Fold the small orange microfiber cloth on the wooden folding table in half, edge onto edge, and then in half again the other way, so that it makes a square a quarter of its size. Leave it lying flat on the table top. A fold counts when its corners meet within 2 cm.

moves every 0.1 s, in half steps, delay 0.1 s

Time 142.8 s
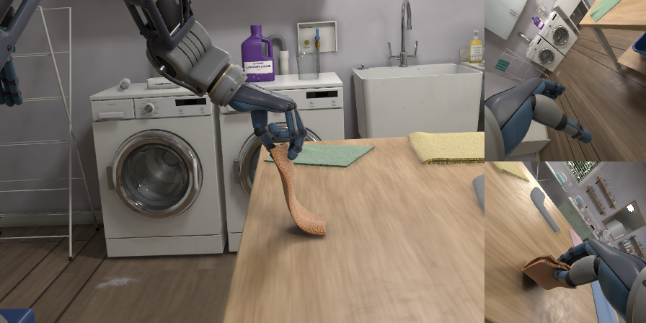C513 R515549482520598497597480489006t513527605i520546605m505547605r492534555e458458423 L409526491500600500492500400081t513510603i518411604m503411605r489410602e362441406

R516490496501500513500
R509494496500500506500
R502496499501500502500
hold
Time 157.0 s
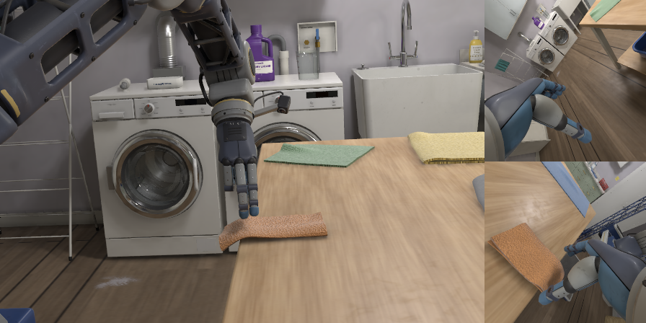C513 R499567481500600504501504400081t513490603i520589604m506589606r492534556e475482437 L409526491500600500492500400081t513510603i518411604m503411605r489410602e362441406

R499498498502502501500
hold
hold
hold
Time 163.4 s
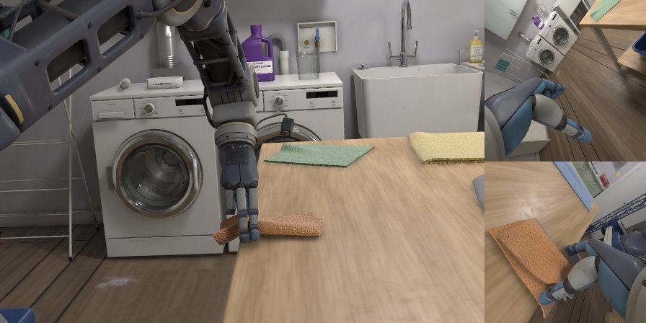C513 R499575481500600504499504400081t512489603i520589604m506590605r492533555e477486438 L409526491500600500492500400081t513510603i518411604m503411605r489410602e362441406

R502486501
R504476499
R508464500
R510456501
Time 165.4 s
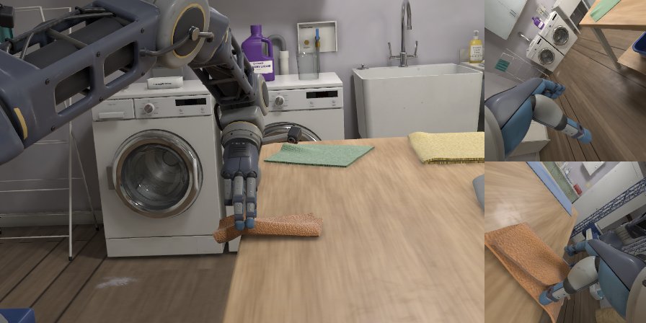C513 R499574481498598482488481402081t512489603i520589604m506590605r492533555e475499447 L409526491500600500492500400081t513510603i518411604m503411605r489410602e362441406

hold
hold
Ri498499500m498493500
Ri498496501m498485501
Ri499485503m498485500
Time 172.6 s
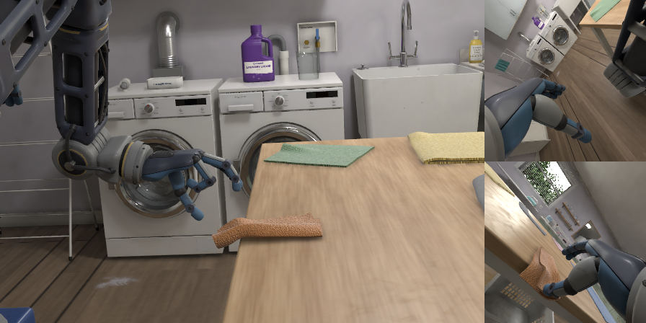C513 R486567484562578491577437488064t513501604i520578605m505577605r492533555e449478449 L409526491500600500492500400081t513510603i518411604m503411605r489410602e362441407

R486526498496490470500
R492526498495494472500e462554539
R501524498498498477500e462550533
R507520498499500479500
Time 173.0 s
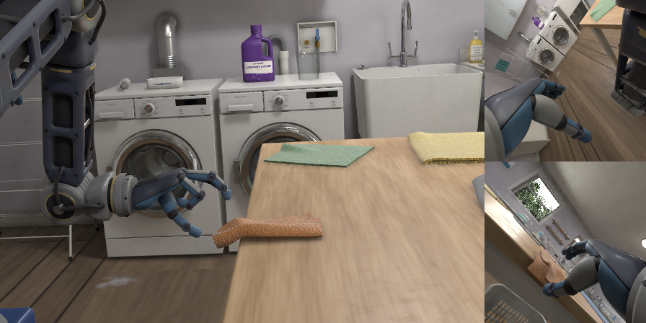C513 R484572484578562493562422495064t513501604i520578605m505577605r492533555e442489458 L409526491500600500492500400081t513510603i518411604m503411605r489410602e362441406

R511520497499500481500
R511516497500500485500
R507510498500500492500
R505504497
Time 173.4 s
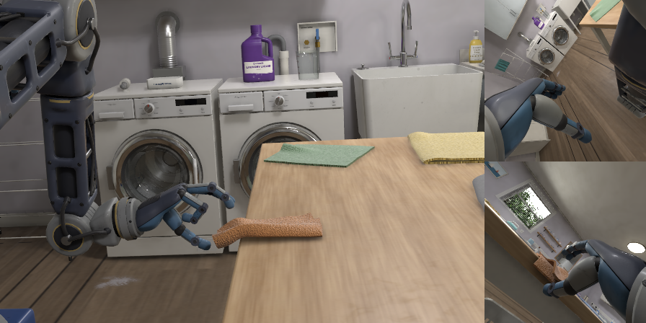C513 R486576484586551493551414495064t513501604i520578605m505577605r492533555e439498463 L409526491500600500492500400081t513510603i518411604m503411605r489410602e362441406

hold
R501498498498500499500
hold
hold
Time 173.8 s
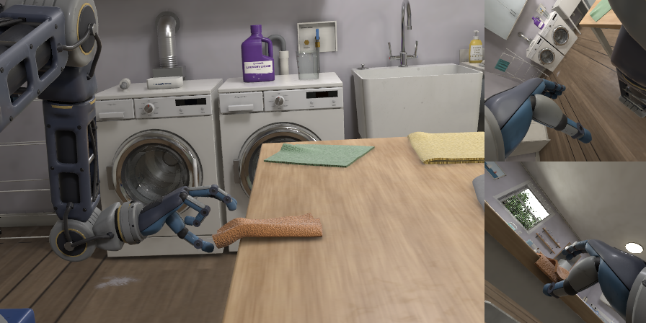C513 R487577484586550492549413496064t513501604i520578605m505577605r492533555e439499463 L409526491500600500492500400081t513510603i518411604m503411605r489410602e362441406

hold
R508504486502506501500
R517510476502512501500e503510503
R524508480500510500500
R527500491
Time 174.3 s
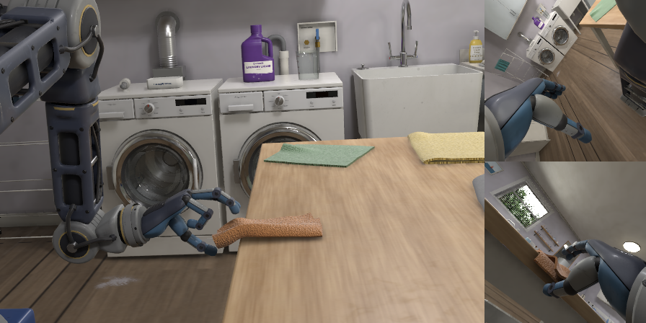C513 R489578482586550489549413493064t513501604i520578605m505577605r492533555e440500463 L409526491500600500492500400081t513510603i518411604m503411605r489410602e362441406

R519498497
hold
R501498498
hold
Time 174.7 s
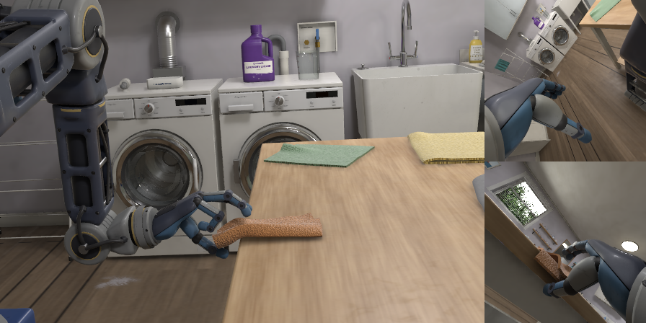C513 R493578481586550487549413493064t513501604i520578605m505577605r492533555e441501463 L409526491500600500492500400081t513510603i518411604m503411605r489410602e362441406

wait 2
Rt499513500i500488500m500488500
hold
R498498499t500512500i500489500m500488500
Rt500511500i500488500m500488500
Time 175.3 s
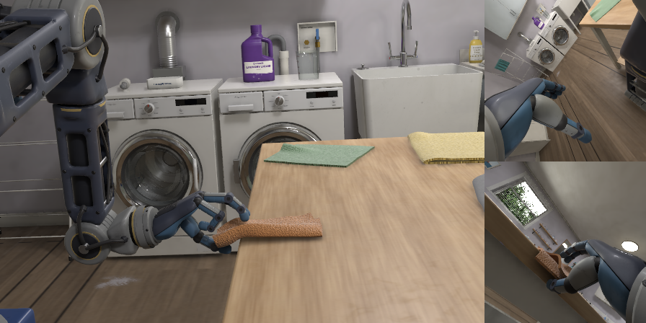C513 R493578481586550487549413493043t512512604i520567605m505567606r492533555e441500463 L409526491500600500492500400081t513510603i518411604m503411605r489410602e362441406

Rt500510500i500488500m500487500
Rt500509500i500487500m500488500
Rt500510500i500494500m500494500
Rt500503500i500495500m500496500
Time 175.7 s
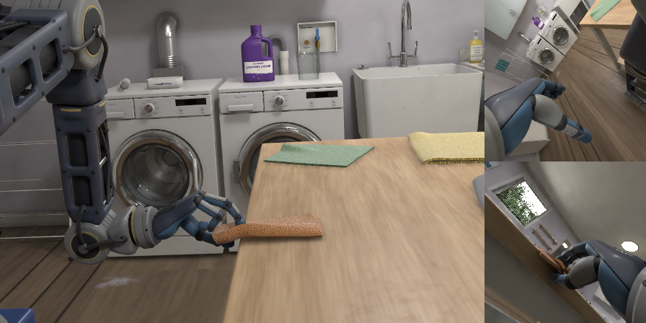C513 R492578481586550487549413493018t512523605i520553606m505553606r492533555e441500463 L409526491500600500492500400081t513510603i518411604m503411605r489410602e362441406

Rt500503500
Rt500502499i499496499m500496499
Rt501507498i499495498m500494498r500500499
Rt501511497i499493498m499493497r500500497
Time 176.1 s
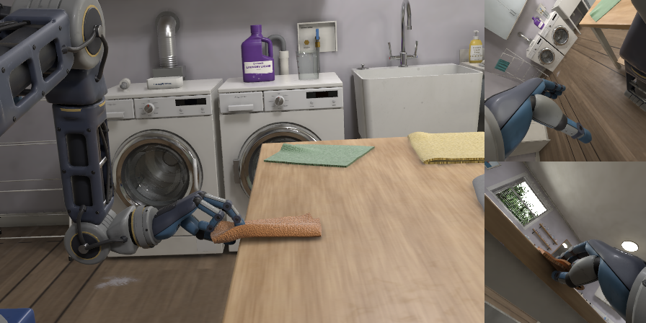C513 R492578481586550487549413493011t513527604i520551606m505550606r492534555e441500463 L409526491500600500492500400081t513510603i518411604m503411605r489410602e362441406

R499498498t501510497
hold
R497500497i499494498m500494498r500500498
R496500499t501505499m500495498r500500498
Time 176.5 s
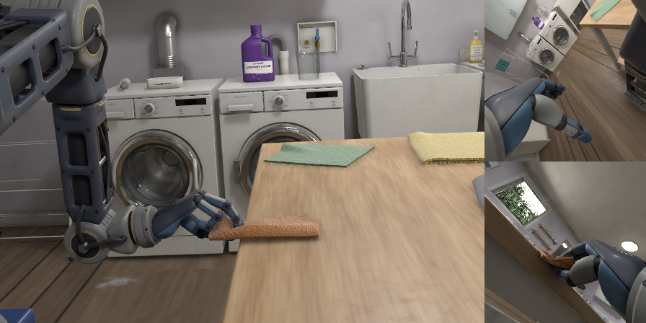C513 R492578481586549487549413493005t513532603i520549605m505549605r492534552e441500463 L409526491500600500492500400081t513510603i518411604m503411605r489410602e362441406

R494500498t501503499i499495498r500500498
R494500498t500502500i499496499m500496499r500500498
R492498498t500501500m500497499r500501498
R492498498t501500500i499497499r500501499
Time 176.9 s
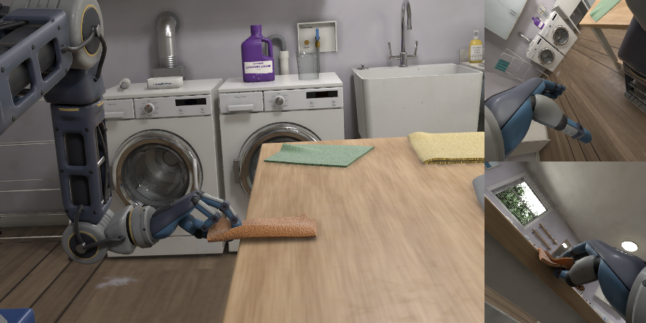C513 R492578481586549487549413493006t512530604i520549605m505549606r492534550e441500463 L409526491500600500492500400081t513510603i518411604m503411605r489410602e362441406

R492498500r500501501
R494498500m500498499r500500502
R494498498t500501500i500498500r500500503
Rt500500501i500499500
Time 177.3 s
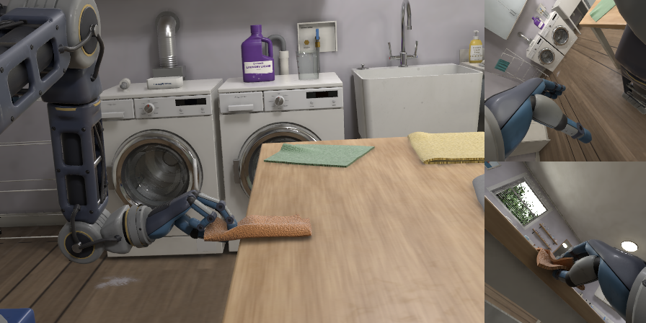C513 R490578481586550487549413493006t513529604i520548605m505548605r492534551e440500463 L409526491500600500492500400081t513510603i518411604m503411605r489410602e362441406

R496498499r500500502
Rm500499500
Ri500498500m500498500r500500502
R501496498
Rt500502499
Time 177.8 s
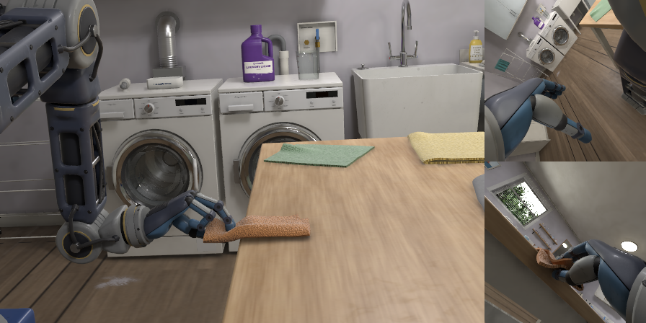C513 R489578481586550487549413493007t513528605i520548605m505547605r492534553e439500463 L409526491500600500492500400081t513510603i518411604m503411605r489410602e362441406

hold
hold
R503482497503500513500i500498500
R507466496503500526500
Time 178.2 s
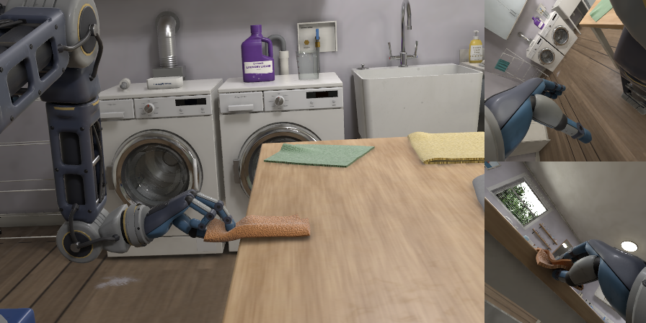C513 R490578481585550487550414493006t513528605i520547606m505546605r492534554e439500463 L409526491500600500492500400081t513510603i518411604m503411605r489410602e362441406

R511458497504500530500
R515458498504500530500
R517456498504500532500
R519454497504500532500m500499500
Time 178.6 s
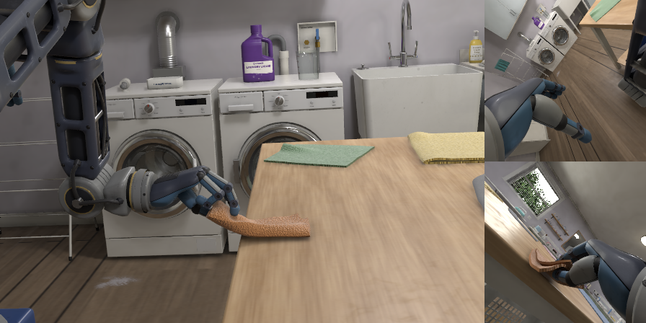C513 R492570481572568489568427490005t512528605i520546606m505546605r492534554e444485455 L409526491500600500492500400081t513510603i518411604m503411605r489410602e362441406

R524452496506500531500
R526450495506500531500
R531446494504500532500
R535446495504500532500
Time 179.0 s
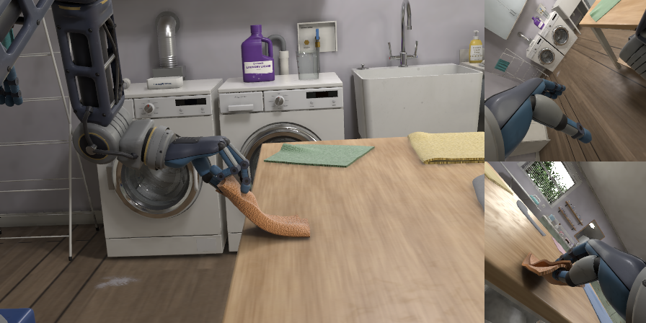C513 R497560480555583492583445488005t512528605i520546606m505546606r492534554e448469442 L409526491500600500492500400081t513510603i518411604m503411605r489410602e362441406

R538448496504500530500
R538452496504500530500
R539458494504500532500
R539464494506500533500
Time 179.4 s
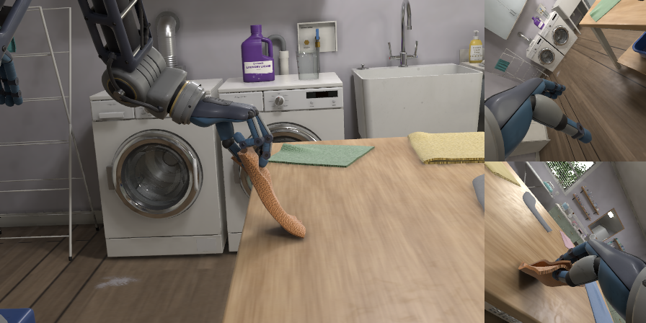C513 R504550480534594494593465487005t512528605i520546606m505546606r492534554e452459428 L409526491500600500492500400081t513510603i518411604m503411605r489410602e362441406

R541468495506500531500
R543470495504500530500
R541474495505500528500
R536480495503500526500
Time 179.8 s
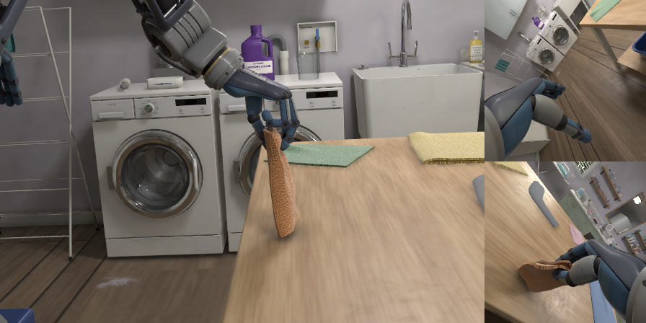C513 R512544479512599498598488486005t512528605i520546606m505546606r492534554e456455419 L409526491500600500492500400081t513510603i518411604m503411605r489410602e362441406

R524486496504500518500
R513492497502500509500
hold
R501498498499500502500
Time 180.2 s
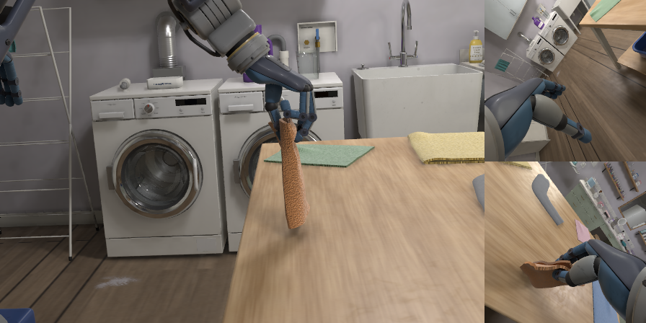C513 R517542479501600500599499486005t512528605i520546606m505546606r492534554e461455415 L409526491500600500492500400081t513510603i518411604m503411605r489410602e362441406

hold
hold
R499498498
hold
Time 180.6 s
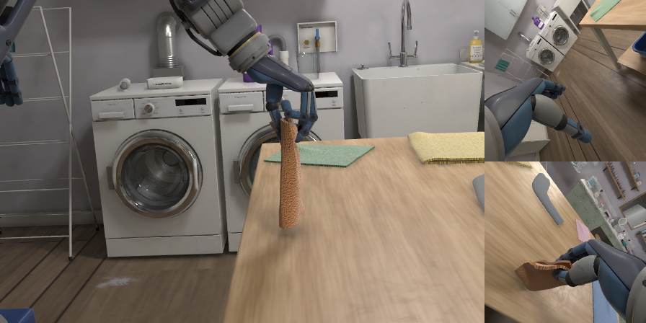C513 R517542479500600499599500486005t512528605i520546606m505546606r492534554e461455415 L409526491500600500492500400081t513510603i518411604m503411605r489410602e362441406

hold
hold
hold
hold
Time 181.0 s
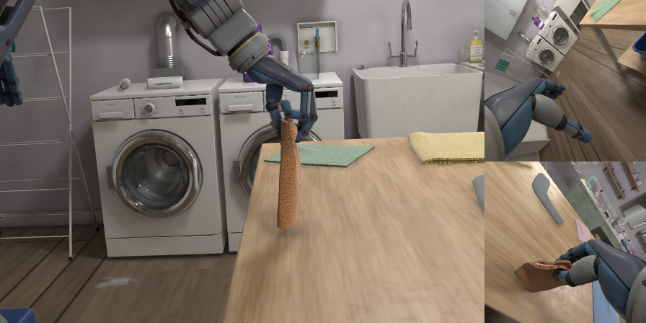C513 R517542479500600499599500486005t512528605i520546606m505546606r492534554e461455415 L409526491500600500492500400081t513510603i518411604m503411605r489410602e362441406

hold
hold
hold
hold
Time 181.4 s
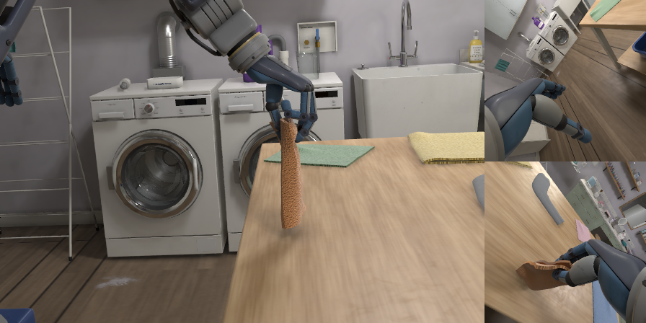C513 R517542479500600499599500486005t512528605i520546606m505546606r492534554e461455415 L409526491500600500492500400081t513510603i518411604m503411605r489410602e362441406

hold
hold
hold
hold
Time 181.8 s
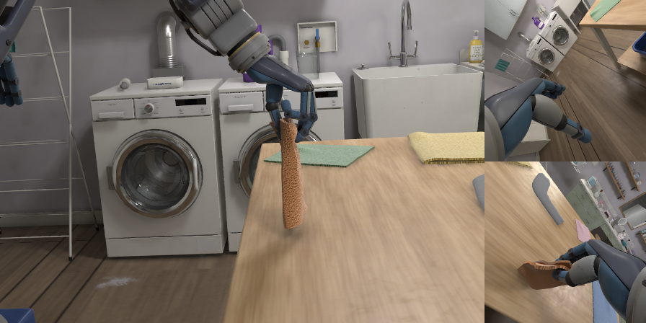C513 R517542479500600499599500486005t512528605i520546606m505546606r492534554e461455415 L409526491500600500492500400081t513510603i518411604m503411605r489410602e362441406

hold
hold
hold
hold
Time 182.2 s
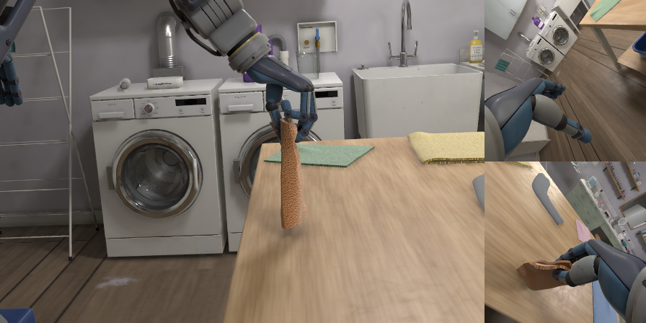C513 R517542479500600499599500486005t512528605i520546606m505546606r492534554e461455415 L409526491500600500492500400081t513510603i518411604m503411605r489410602e362441406

hold
hold
hold
hold
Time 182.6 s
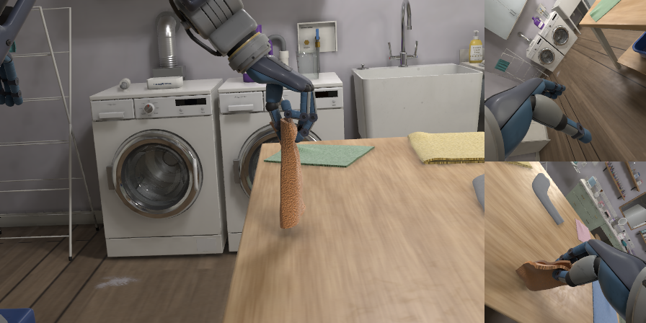C513 R517542479500600499599500486005t512528605i520546606m505546606r492534554e461455415 L409526491500600500492500400081t513510603i518411604m503411605r489410602e362441406

hold
hold
R503500497502500515500
R507500496505500528500
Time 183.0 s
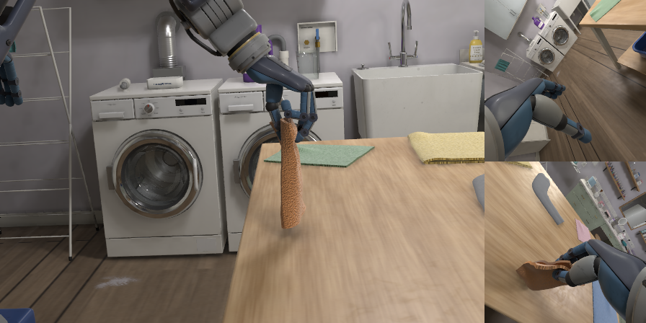C513 R516542479499600499599501486005t512528605i520546606m505546606r492534554e461455415 L409526491500600500492500400081t513510603i518411604m503411605r489410602e362441406

R516500496505500535500
R515500498505500536500
R518504496505500536500
R520504495505500535500
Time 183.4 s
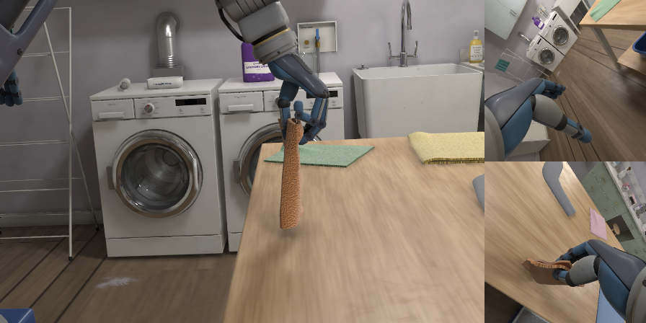C513 R519543479474596503595526486005t512528605i520546606m505546606r492534554e469458412 L409526491500600500492500400081t513510603i518411604m503411605r489410602e362441406

R526508497505500526500
R528512495504500518500
R533516494502500515500
R536520495503500513500
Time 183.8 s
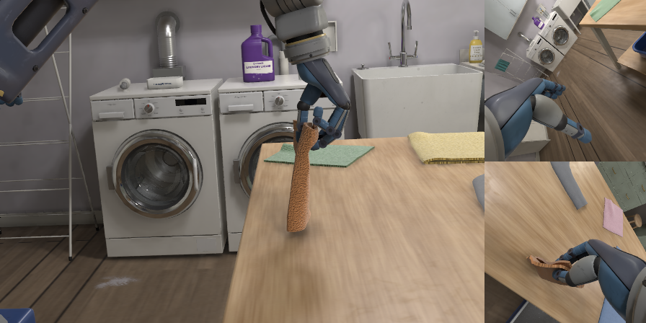C513 R524545478457590505589543487005t512528605i520546606m505546606r492534554e479465410 L409526491500600500492500400081t513510603i518411604m503411605r489410602e362441406

R541526495503500513500
R539528494503500511500
R535528493501500502500
R530524496498500491500
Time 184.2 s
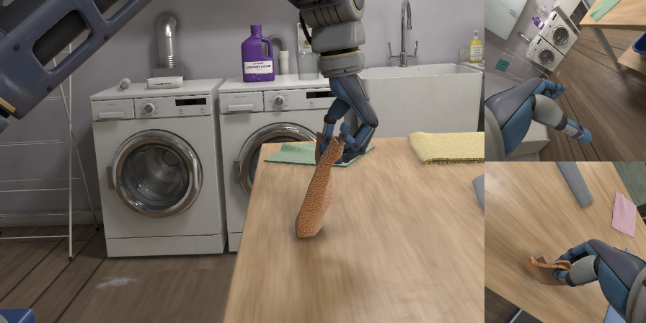C513 R532551477449586507585551488005t512528605i520546606m505546606r492534554e487473411 L409526491500600500492500400081t513510603i518411604m503411605r489410602e362441406

R528526497497500487500
R528528497498500485500
R526528497499500487500
R522524496499500489500
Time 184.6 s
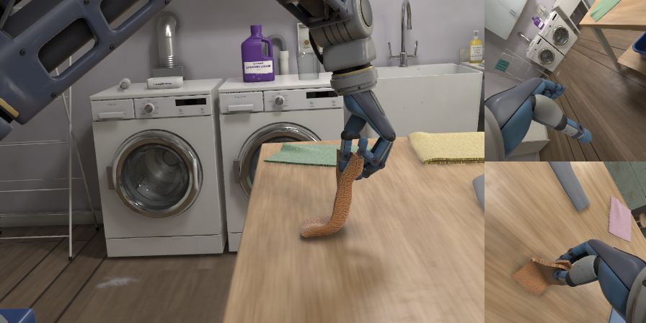C513 R539557477457590505589543487005t512528605i520546606m505546606r492534554e489477413 L409526491500600500492500400081t513510603i518411604m503411605r489410602e362441406

R513516497500500492500
R507508498
hold
R501500498499500498500
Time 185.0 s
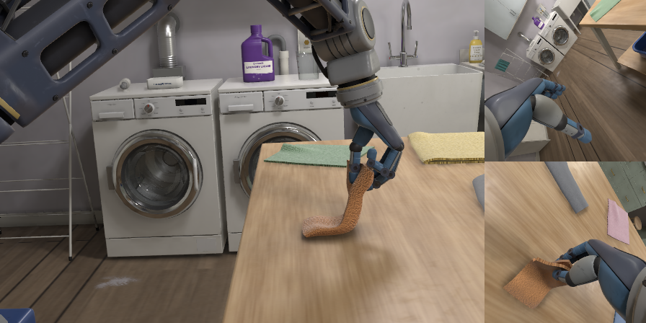C513 R542561476461592505591539487005t512528604i520546606m505546606r492534554e490478414 L409526491500600500492500400081t513510603i518411604m503411605r489410602e362441406

hold
R498498499500500500500
hold
hold
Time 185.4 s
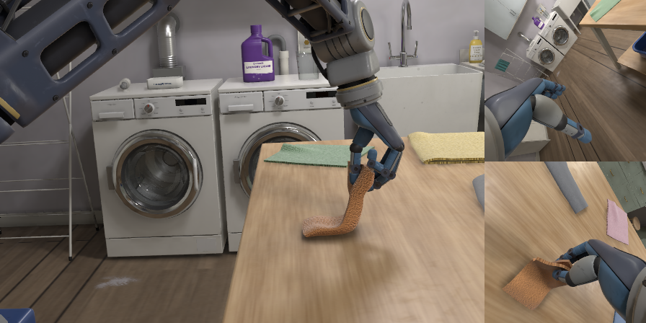C513 R542561477462592505591539487005t512528604i520546606m505546606r492534554e490478414 L409526491500600500492500400081t513510603i518411604m503411605r489410602e362441406

hold
R490498499499498489500
R479500501498498479500
R473500501497498472500
R471504500497498472500
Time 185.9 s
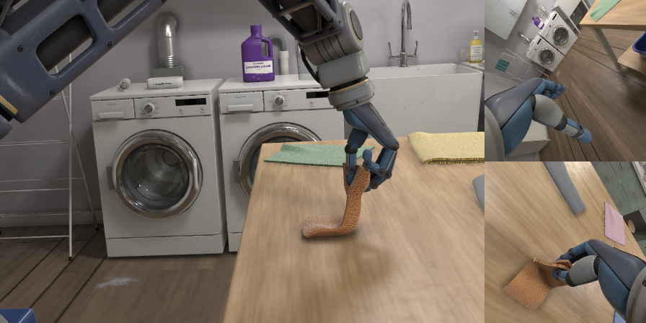C513 R540561477469595504594532487005t512528604i520546606m505546606r492534554e486475415 L409526491500600500492500400081t513510603i518411604m503411605r489410602e362441406

R466506501496498468500
R462506502495500464500
R458506503495500464500
R458508501495500464500
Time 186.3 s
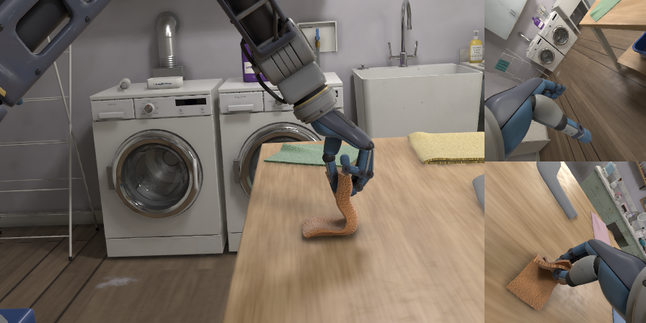C513 R534563477492600501599508488005t512528604i520546606m505546606r492534554e475468421 L409526491500600500492500400081t513510603i518411604m503411605r489410602e362441406

R462512502495500464500
R464514503497500466500
R470514502498500470500
R475514499497502474500
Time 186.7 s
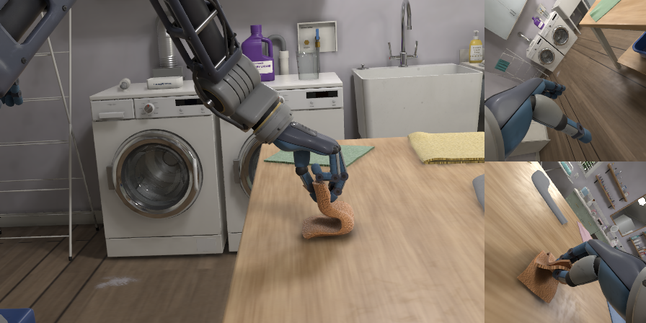C513 R527566478517598497598482488005t512528604i520546606m505546606r492534554e464466430 L409526491500600500492500400081t513510603i518411604m503411605r489410602e362441406

R484510500497502481500
R490504499499500489500
hold
hold
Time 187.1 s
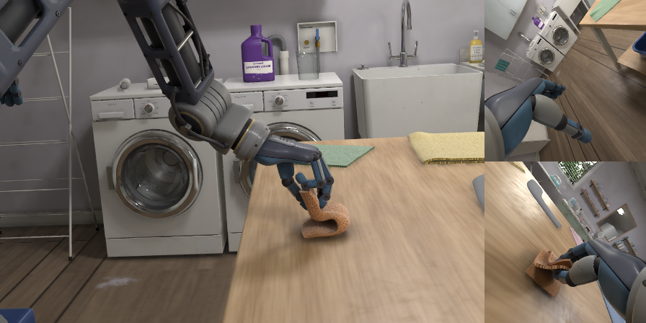C513 R523568478531595496594469488005t512528604i520546606m505546606r492534554e459468436 L409526491500600500492500400081t513510603i518411604m503411605r489410602e362441406

hold
R492498498t501500500i500501500m500501500r500499501
R486498498t500492501i500511501m500511501
R484496500t500483500i500517500m500518500
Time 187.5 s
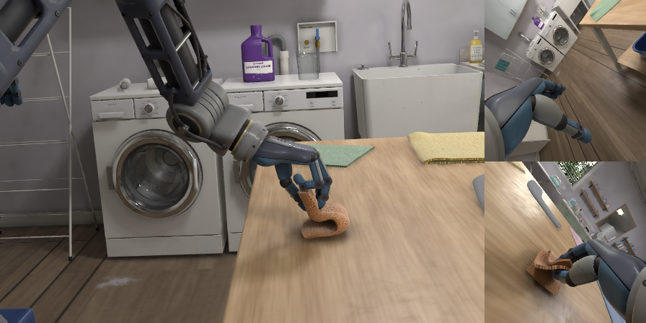C513 R522568478531595496594468488006t513528604i520547606m505547606r492534555e459468436 L409526491500600500492500400081t513510603i518411604m503411605r489410602e362441406

R483496502t500481500i500518499m500520499
R481496501i500515499m500515499
R480494499501500498500
R477492500500500494500
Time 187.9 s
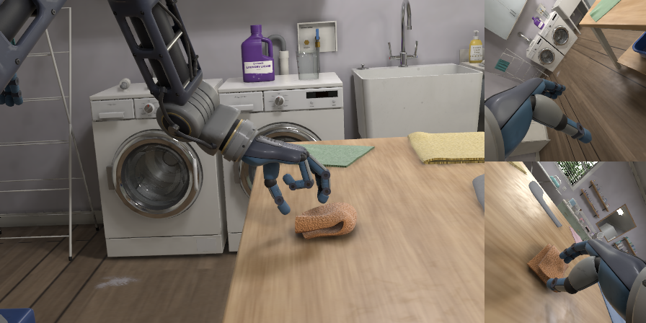C513 R519568479531595496594468488046t512510605i520567606m505568605r492534555e457468436 L409526491500600500492500400081t513510603i518411604m503411605r489410602e362441406

R475492499499500489500
R473492501499500487500
R477488502499500489500
R481482507501500504500
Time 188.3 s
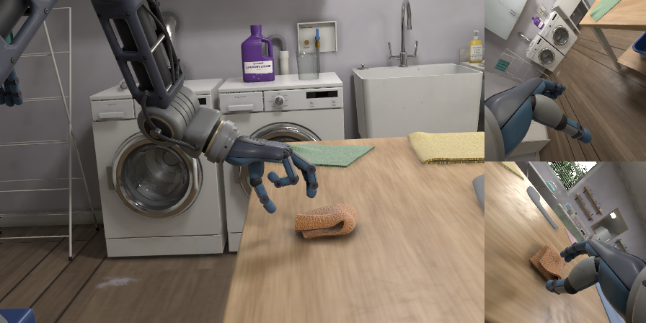C513 R514566479538592495592461489050t512508605i520570606m505570605r492534555e454467438 L409526491500600500492500400081t513510603i518411604m503411605r489410602e362441406

R491478512501500519500
R496472522503500526500
R499470527504500524500
R499478520502500517500
